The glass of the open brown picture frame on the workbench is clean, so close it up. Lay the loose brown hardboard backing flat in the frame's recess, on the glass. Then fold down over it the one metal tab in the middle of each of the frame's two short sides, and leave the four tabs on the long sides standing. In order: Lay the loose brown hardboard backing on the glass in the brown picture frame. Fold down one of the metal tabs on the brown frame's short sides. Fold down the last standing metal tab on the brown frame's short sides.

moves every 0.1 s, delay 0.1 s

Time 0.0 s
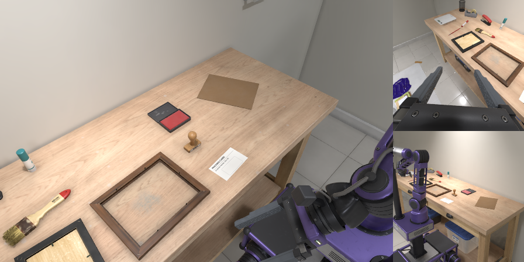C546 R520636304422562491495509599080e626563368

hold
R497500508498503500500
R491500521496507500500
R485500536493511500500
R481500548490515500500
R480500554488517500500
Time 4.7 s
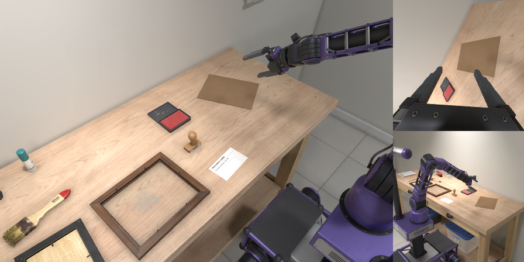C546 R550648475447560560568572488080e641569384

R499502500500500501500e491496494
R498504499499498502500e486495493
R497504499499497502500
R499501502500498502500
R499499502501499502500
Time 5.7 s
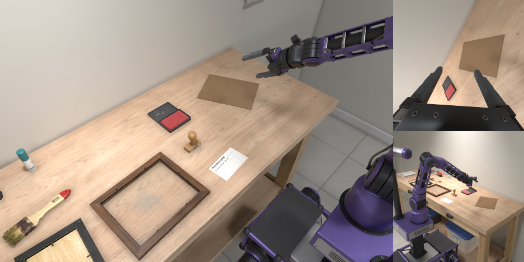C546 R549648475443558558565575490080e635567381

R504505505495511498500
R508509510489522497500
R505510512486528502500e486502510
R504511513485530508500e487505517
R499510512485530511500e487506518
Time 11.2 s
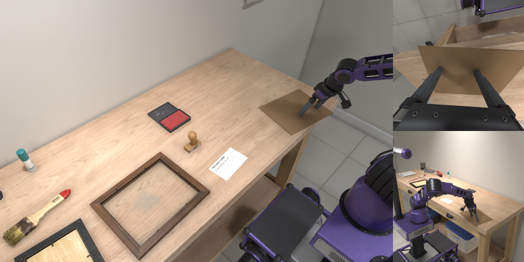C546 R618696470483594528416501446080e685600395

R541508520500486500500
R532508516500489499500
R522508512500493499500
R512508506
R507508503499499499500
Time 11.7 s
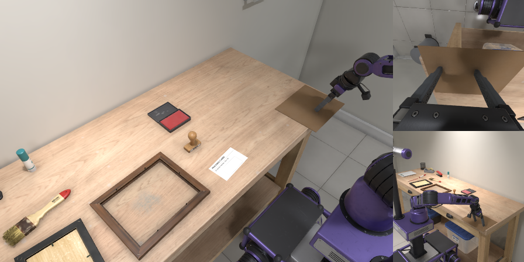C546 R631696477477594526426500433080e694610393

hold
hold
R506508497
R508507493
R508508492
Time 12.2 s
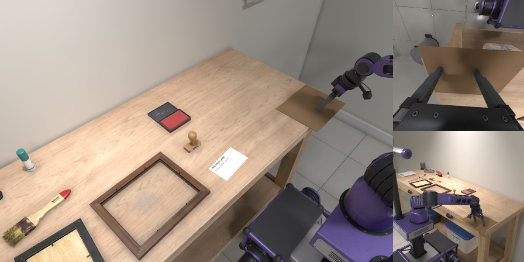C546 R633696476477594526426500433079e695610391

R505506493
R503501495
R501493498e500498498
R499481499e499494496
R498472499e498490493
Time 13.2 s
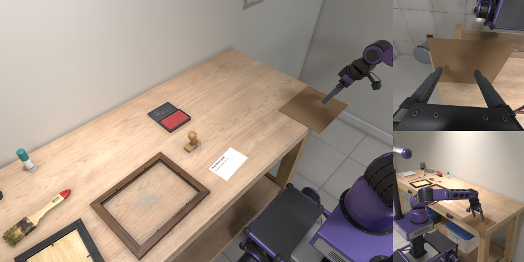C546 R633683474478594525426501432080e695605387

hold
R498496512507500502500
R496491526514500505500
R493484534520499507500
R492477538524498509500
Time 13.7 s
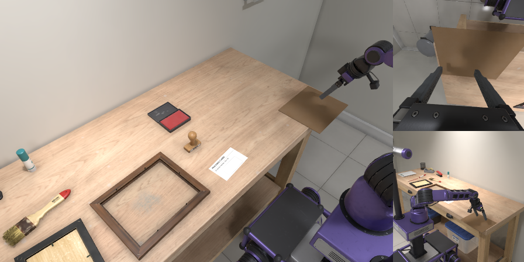C546 R631679484472587542426509433080e696607385

R492471535526497509500e512514491
R492466532527496509500
R491462525526495510500
R491460519526494510500
R491458512526493509500
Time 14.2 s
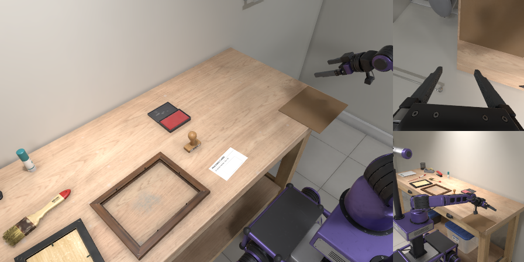C546 R626661500455552573429528436080e702614380

R490457505525492508500e512520490
R492463499521492506500
R493471494517493504500e502499491
R493473492516493503500e490472490
R490470485517491501500e490472488
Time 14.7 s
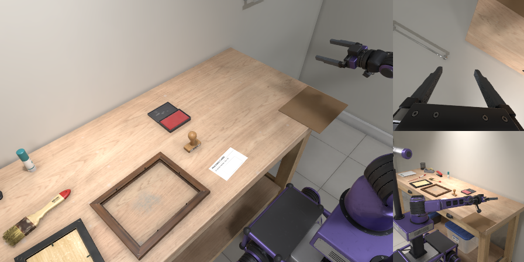C546 R621641498440517578435546439080e704614375

R487466478520488499500e496486487
R483470473521486495500e497490488
R483480474519488490500
R481489474517488485500
R481497475516487482500
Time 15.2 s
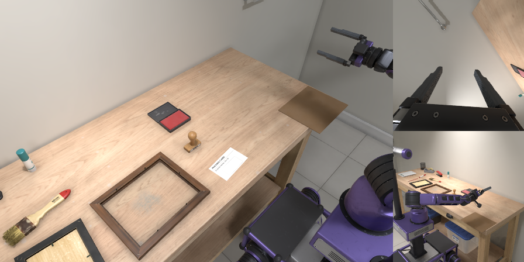C546 R613628485424502565458574448080e700605368

R481505475516487480500
R483511476515488478500
R487516477512488476500
R491521479510488476500
R498525481508489476500e476474495
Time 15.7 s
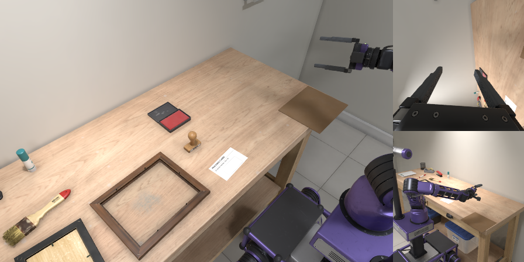C546 R604635472415523548506594465080e689589365

R505529483506490475500
R513531484505491475500
R519533485503492475500
R526534486501493474500e450467498
R532535487500494472500e439466502
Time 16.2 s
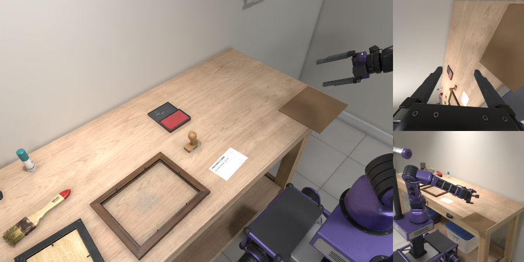C546 R613652463428558537554581477080e670574362

R527529492499494472500e443474506
R517520498499495475500e447482509
R508511501500497483500e461488507
R503504501500498492500
hold
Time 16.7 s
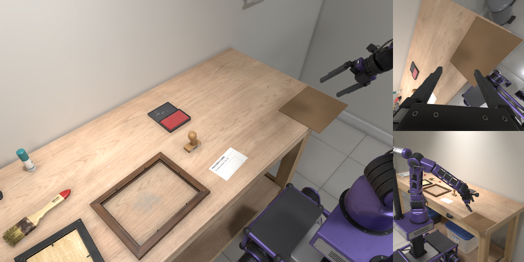C546 R622662461451581532581556482080e648565365

hold
hold
hold
R501503498499501493500
R504507495498501485500
R505509493498500482500
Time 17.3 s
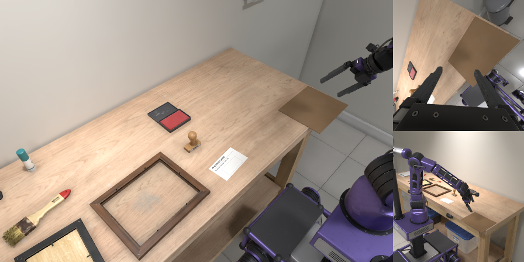C546 R622663460458585531585549481080e640564365

R507509493498500483500
R505506495498500487500
R503504497499500492500
R504502499499500494500
R500500500500500500500
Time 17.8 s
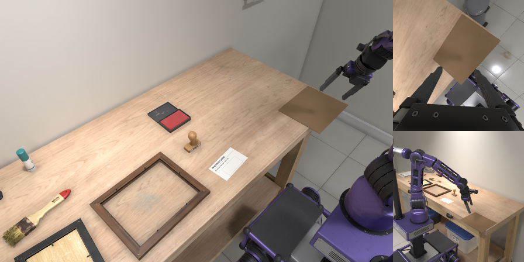C546 R625666458479594529594527480080e630562364

hold
hold
hold
hold
R501500501500500501496
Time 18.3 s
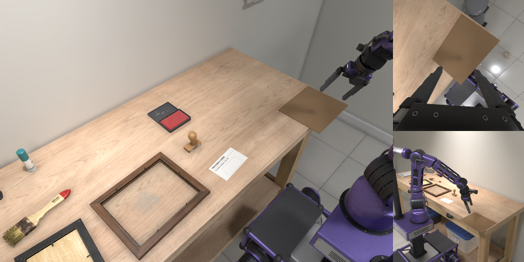C546 R625666458478593529594528480080e631562364

R509503504500499505500
R519508507500497511494e546508512
R528512511500495517500e562516519
R534515514500494520494e577528523
R539516515500494521500e577537523
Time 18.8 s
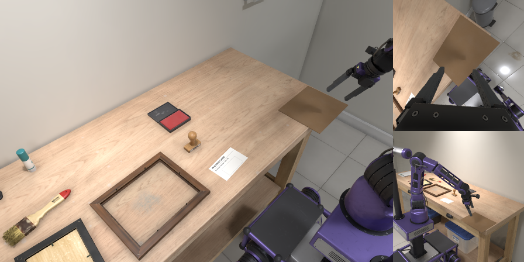C546 R634670462459587527588546485065e658570372

R539516515500494522493e568544523
R538515516500494522500e563551522
R539515515500494522494e558558520
R536515513500494522500
R530516511500494522496
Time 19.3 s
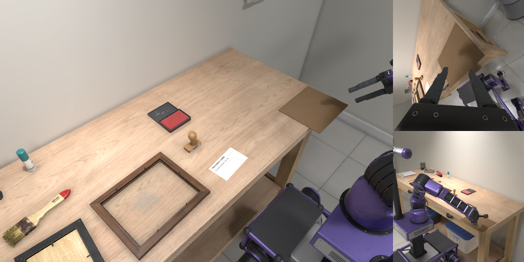C546 R656679470424562520562578494051e692600384

R520518508500494522500
R511519505500494522496
R502520502500495522500e515558519
R495520500500495521497e505548521
R490519499500495518500e501543519
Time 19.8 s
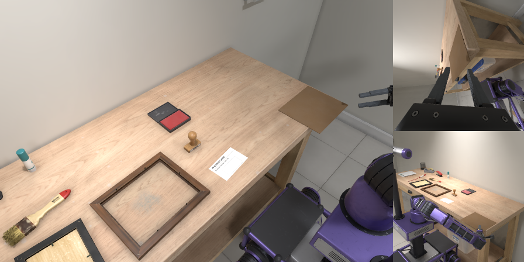C546 R663689473404525509525597499040e703632395

R487516499500496515500e500537514
R484511499500497512500
R480507501500498508500e496512508
R477505501500499504500e494500510
R477503500500499502500e495496508
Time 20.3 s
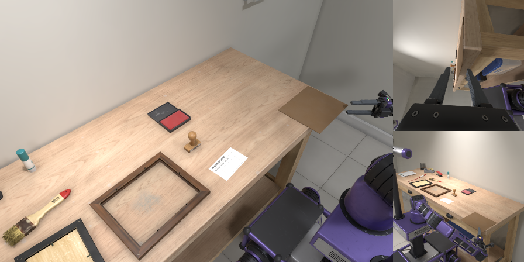C546 R654696473400502503502600500040e701644401

R481501500e498498504
R487501500500500501500e499499501
R494501500
hold
hold
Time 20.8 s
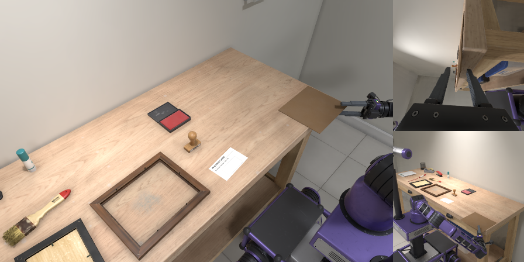C546 R647697473400500502500600500040e701643403

R500500500
R500500500500500500460
hold
hold
hold
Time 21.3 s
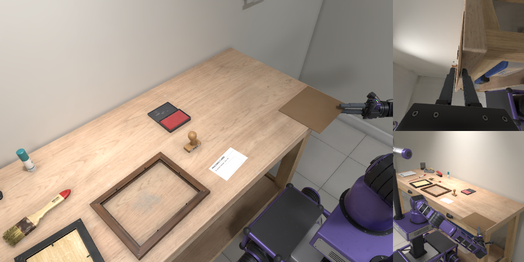C546 R647697473400500502500600500003e701643403

hold
hold
R499498500
R496490501
R492480502
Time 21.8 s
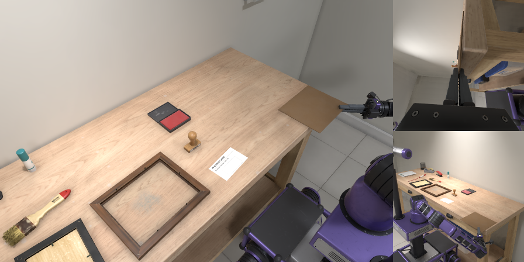C546 R646695473400500502500600500002e700641402

R484472500
R474468498
R460472495
R449478491
R445481489
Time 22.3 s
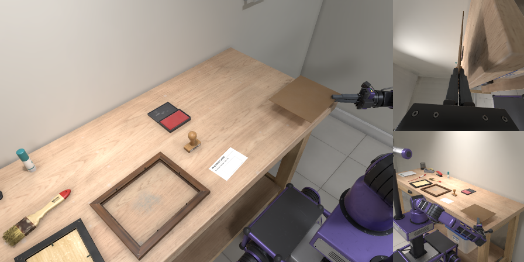C546 R628680471400500503500600500002e699628400

R445481489e491477501
R444482487500500500500
R445485485
R446487484499499500500
R445488482
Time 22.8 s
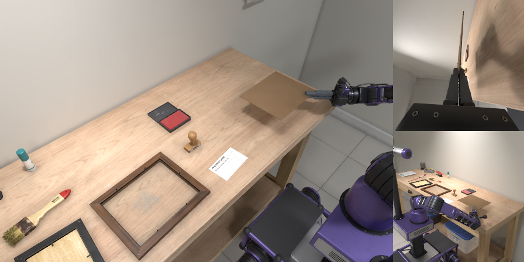C546 R598672464400501502501600499002e694618401

R446490479
R447491477500500500500
R446493476
R446494475
R446494475499500500500
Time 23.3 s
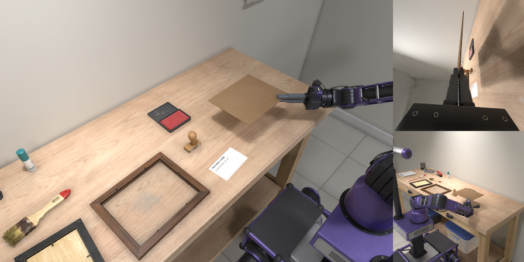C546 R567667451400502502502600499002e690618406

R446494475
R448495474e484517526
R448495473e473505529
R449495470499499500500e462491529
R451496468499499499500e454482527
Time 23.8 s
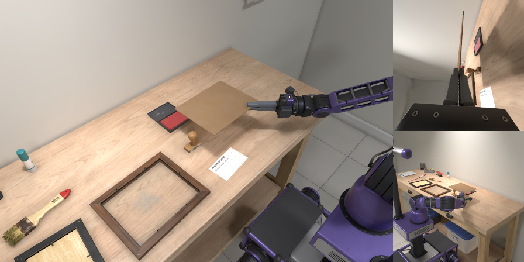C546 R538665436400502502502600497002e678622420

R452496466499500499500e450480525
R454497464499500499500e445479521
R456497462499500499500e442479516
R457497459498500499500e440481512
R460498458498500498500e438481506
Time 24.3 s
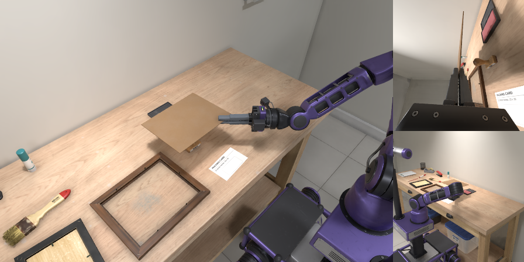C546 R513663415400505502505600495002e647610431

R461499457498500498500
R466501453497499497500
R472503450496499496500
R477506446495499495500
R481508445494499495500
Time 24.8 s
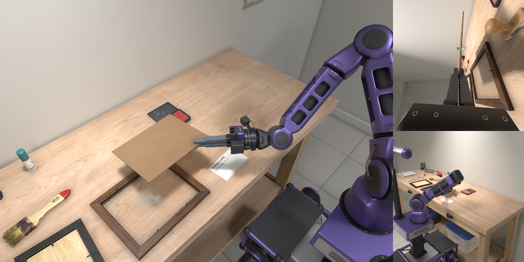C546 R495664389401512500512599489002e614600427

R486510447494498494500
R489513451494498494500
R493517465495499496500
R497522479496499497500e475518502
R500519490497499497500e487517506
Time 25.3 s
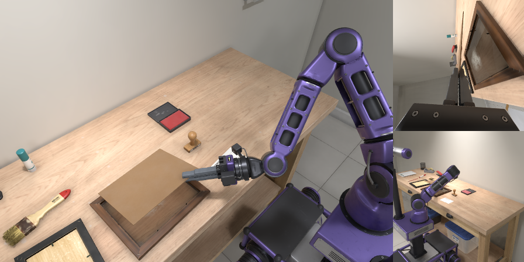C546 R489673367402522497522595479002e592602422

R501514494498499498500e492512504
R501507498e496506502
Re499503501
hold
hold
R499502501500501501500
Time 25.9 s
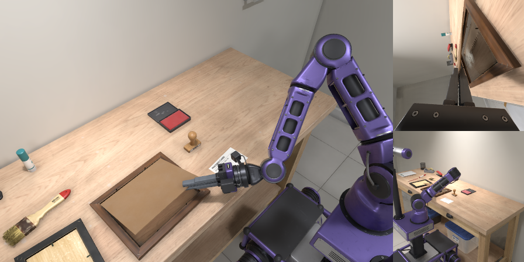C546 R490677365403524496524595478002e590605423

R498505502
R498507503
R498506503
R498505502
R498504502
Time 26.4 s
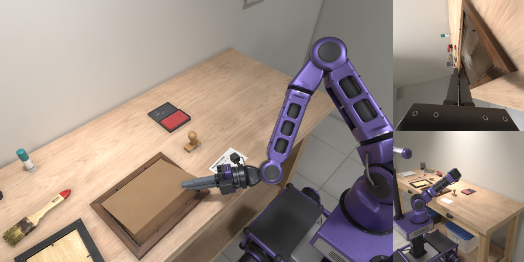C546 R489680367403523496523595478002e588609424

R498502502e500506504
R499501501e502508506
Re502506504
hold
hold
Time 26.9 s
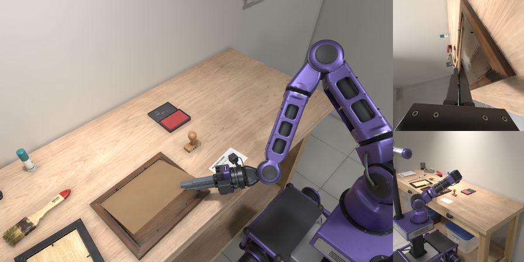C546 R488681367403523496523595478002e589611426

hold
R500500500500500500530
hold
hold
hold
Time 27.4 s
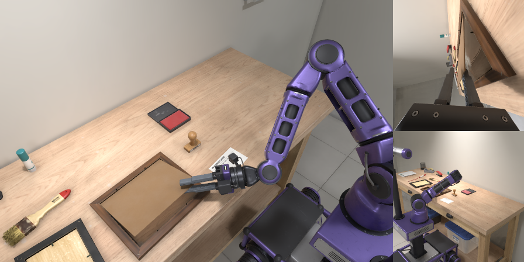C546 R488681367403523496523595478032e589611426

hold
hold
R500503500497500497500
R500508500492500491500
R500511500489500488500
R500511500488500487500
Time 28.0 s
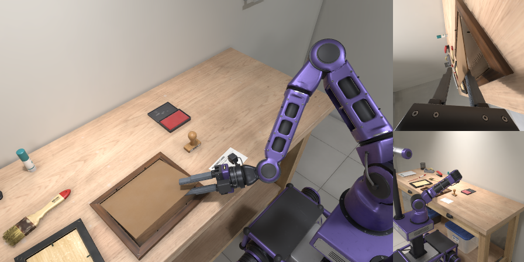C546 R488683367405531494531590471032e591609426

R500509500488500486500
R501507499488500486500e509487496
R502505498488500487500
R502504498488500488500
R502502498491500491500
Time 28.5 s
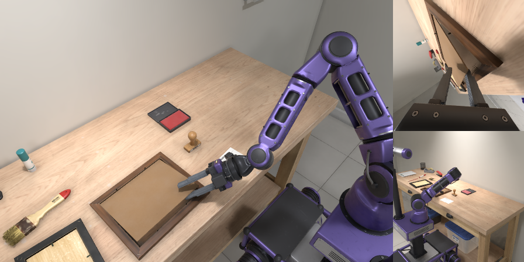C546 R489687367415551485551571451032e595602423

hold
hold
hold
R502501498496499495500
R504502497492499491500
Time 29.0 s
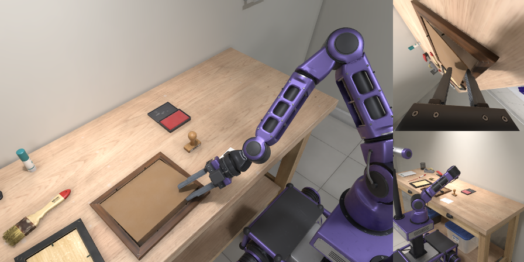C546 R489688366419556481556564447032e596599421

R503502497492500492500
R503501497494500493500
R503500497495500494500
R503500497496500496500
R503500497497500497500
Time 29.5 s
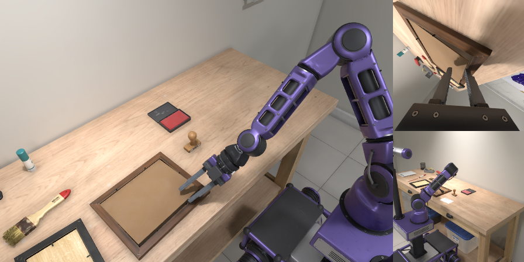C546 R491688364427563473564548440032e597594417

R504498496497499497500
R503492498498496499500
R501487501499493501500
R498486504499490499500
R496489509498489496503
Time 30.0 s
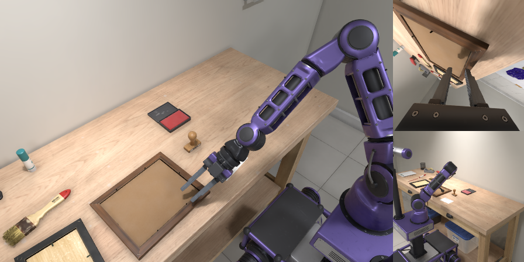C546 R492684364431564466569544443032e600590415

R496492511494492492500
R497495511490498488491
R497496510485505483500
R497497511481513479491e489500495
R496498511478524475500e494504501
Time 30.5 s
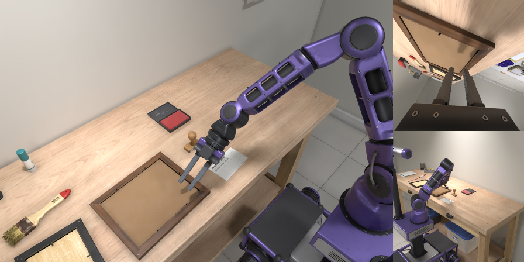C546 R490681370447569450578516439018e595587409

R497500512477534472493e497503502
R497500510477538471500e499501501
R497501511477539472497e498502502
R496502511476539473500e498503502
R496501511476539473495e498503502
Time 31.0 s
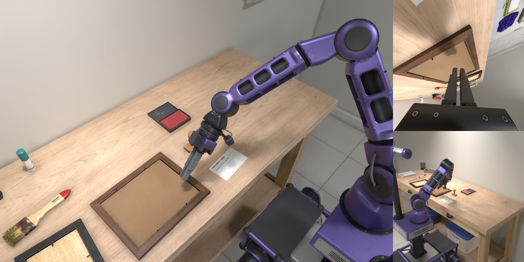C546 R488681376451573452517454413005e594588410

R497502510477540472500e498504503
R497503510477541473500e498504503
R497503510478541474500e498504504
R497504510478541474500e497505504
R497505510477542474500e497506504
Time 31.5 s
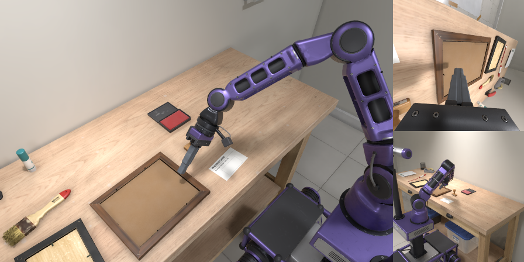C546 R487682382454577456433437461000e592590412

R497506510477542475500e497507505
R497506510478543475500e497506505
R497505510479542476500e497506505
R497507507481538479500e497507506
R499508504485532483500e498507506
